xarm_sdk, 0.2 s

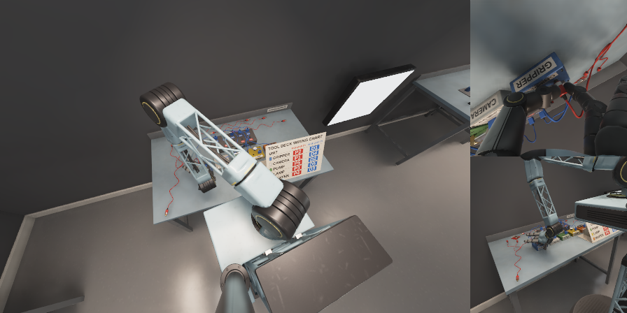R 566 179 901, 73 -3 -68, 47 75 47, 6, tips 0 10 162, 30 126 156, 0 39 181, -30 125 156. Camera 3 176 1890, 49 -21 -85, -40 -92 0
arm.set_servo_cartesian([566.2, 178.9, 901.3, 145.8, 34.1, 127.2])
arm.set_gripper_position(35)
arm.move_thumb(0.0, 9.7, 162.4)
arm.move_index(30.3, 126.3, 155.5)
arm.move_middle(0.0, 39.3, 180.6)
arm.move_ring(-30.3, 125.4, 156.3)

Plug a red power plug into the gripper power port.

arm.set_servo_cartesian([566.3, 179.0, 899.6, 145.8, 34.1, 127.2])
arm.set_gripper_position(0)
arm.move_thumb(0.0, 12.7, 160.5)
arm.move_index(30.3, 127.0, 154.8)
arm.move_middle(0.0, 29.0, 178.7)
arm.move_ring(-30.3, 127.5, 154.3)
